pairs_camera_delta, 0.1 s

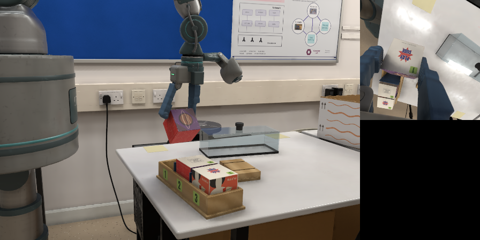R 29 -12 931, -3 97 23, 89 -8 45, 77. Camera 318, 0 -98 -20

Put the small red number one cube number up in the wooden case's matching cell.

position x=+3 y=-1 z=-27 rotation rx=+8.0 ry=-1.2 rz=+3.9 grip=-27
